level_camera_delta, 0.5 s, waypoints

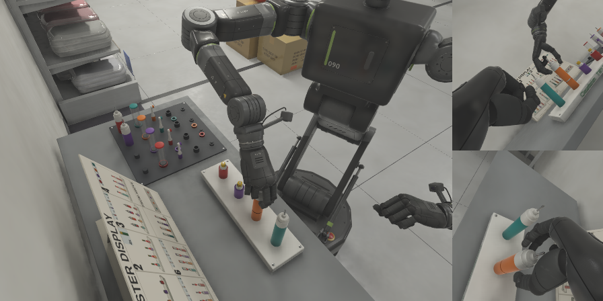R 101 606 437, -1 100 1, 31 1 -95, 41, tips 15 19 124, 24 75 125, 6 75 125, -10 40 66, -21 39 59. L 387 624 371, -79 61 -10, 62 77 -15, 0, tips 35 -65 102, 21 -42 64, 6 -40 64, -10 -38 59, -22 -37 55. Base. Camera 741, 1 72 70, 100 -2 0

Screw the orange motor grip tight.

R499499499499414499499t500500500i500500500m500500500r500500500l500500500 L499500500500500500500t500500499i500500500m500500500r500500500l500500500 B500500500
